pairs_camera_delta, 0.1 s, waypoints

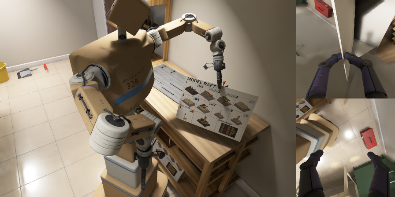R -23 336 895, -5 83 56, 2 56 -83, 119, tips 0 -68 146, 0 67 147. L 420 -69 1183, 7 100 4, 44 -6 90, 0, tips 0 4 145, 0 -9 147. Base. Camera 1010, 1 -80 -60

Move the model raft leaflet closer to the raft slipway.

R: position x=+0 y=+0 z=-1 rotation rx=-0.2 ry=+0.4 rz=-0.4 grip=+1 thumb thumb_x=+0 thumb_y=+0 thumb_z=+0 index index_x=+0 index_y=+0 index_z=+0 | L: position x=-8 y=-6 z=+7 rotation rx=+0.0 ry=+6.1 rz=+4.7 thumb thumb_x=+0 thumb_y=-26 thumb_z=-17 index index_x=+0 index_y=+42 index_z=-33 | base forward=+0 left=+0 turn_left=-0.1
